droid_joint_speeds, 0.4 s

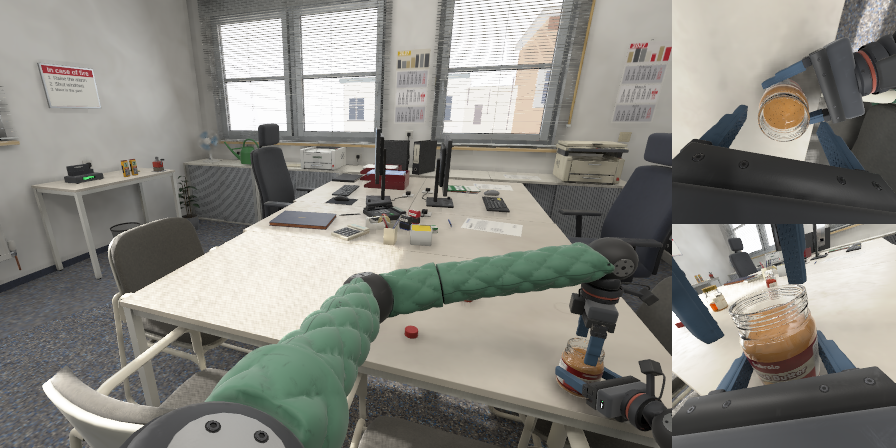R joints 52 -5 -59 65 -87 29 -52, 871 426 43, 22 96 -18, 97 -23 -1, 76. L joints 68 50 -58 87 74 -102 159, 869 421 117, 1 0 -100, -79 -62 0, 96. Torso joints 529. Camera 104 91 612, 40 86 -32, 91 -42 -1

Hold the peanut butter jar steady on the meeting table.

[0.00, 0.00, 0.00, 0.00, 0.00, 0.00, 0.00, 0.40, 0.03, 0.00, 0.02, 0.00, 0.01, -0.04, 0.00, 0.13, 0.000]
